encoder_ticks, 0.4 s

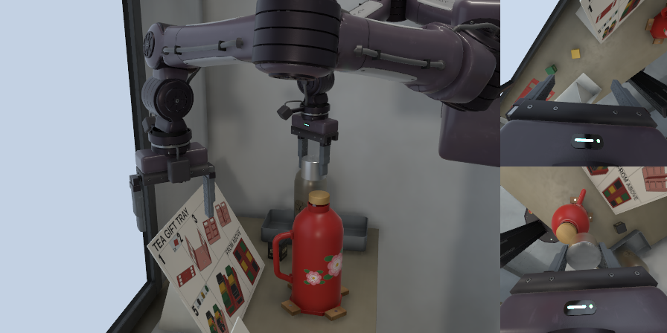R joints 107 24 -113 105 -70 10 102, 444 -71 344, 1 0 -100, 93 -37 1, 57. L joints 116 60 -122 91 -81 13 84, 496 384 384, 0 -1 -100, -56 -83 1, 110. Torso joints 943. Base. Camera -41 1032 761, 49 -81 -33, -86 -51 -1
3266,2318,761,3247,1248,2164,3207,57,3370,2735,665,3086,1126,2192,3009,110,943,0,0,2048

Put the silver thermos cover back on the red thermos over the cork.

3243,2270,757,3271,1269,2139,3123,48,3370,2734,666,3086,1126,2192,3011,110,943,0,0,2048
